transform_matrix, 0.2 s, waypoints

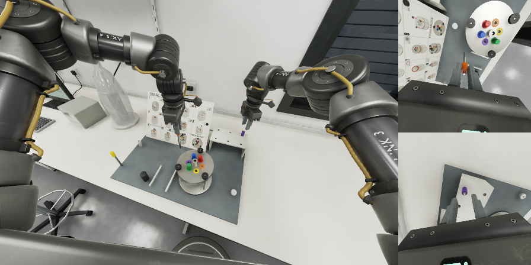R 677 -186 201, 0 0 -100, -96 -29 0, 32. L 517 137 292, 0 0 -100, -100 8 0, 16. Base. Camera 131 8 683, 69 7 -72, 10 -99 0
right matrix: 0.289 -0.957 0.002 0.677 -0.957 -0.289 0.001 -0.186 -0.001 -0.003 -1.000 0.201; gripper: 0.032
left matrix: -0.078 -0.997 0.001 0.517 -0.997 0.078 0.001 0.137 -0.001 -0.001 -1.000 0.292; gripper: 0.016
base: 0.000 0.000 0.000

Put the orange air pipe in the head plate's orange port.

right matrix: 0.289 -0.957 0.003 0.677 -0.957 -0.289 0.002 -0.186 -0.001 -0.003 -1.000 0.202
left matrix: -0.233 -0.972 0.001 0.499 -0.972 0.233 0.001 0.113 -0.001 -0.001 -1.000 0.327; gripper: 0.000
